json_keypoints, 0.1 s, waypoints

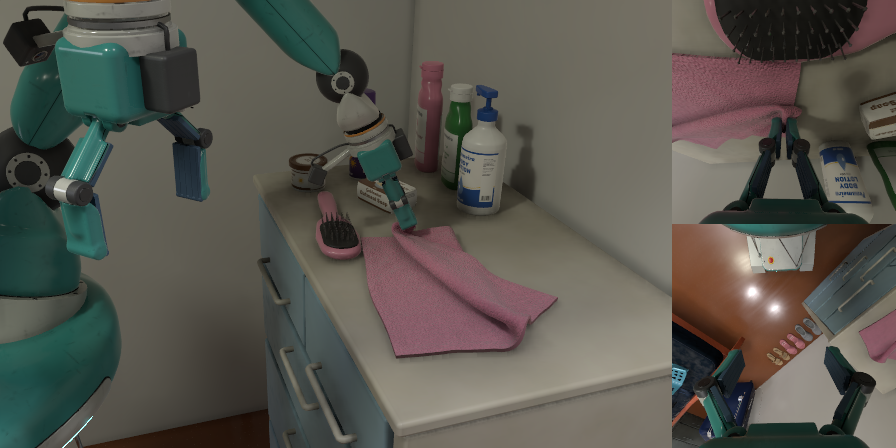R 418 7 1095, 0 0 -100, 0 100 0, 96. L 414 547 880, 36 21 -91, -50 87 0, 5. Camera 739 -321 1304, -41 81 -43, 89 46 1
{"right": {"points": [418.5, 6.8, 1215.0, 418.3, -51.2, 1095.0, 418.3, 64.8, 1095.0]}, "left": {"points": [370.1, 521.9, 988.9, 407.3, 557.8, 880.0, 419.7, 536.6, 879.9]}}

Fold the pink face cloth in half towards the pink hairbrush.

{"right": {"points": [419.4, 6.7, 1215.2, 419.3, -51.2, 1095.2, 419.3, 64.8, 1095.3]}, "left": {"points": [364.7, 519.8, 977.0, 402.1, 554.8, 868.0, 412.6, 537.7, 867.9]}}
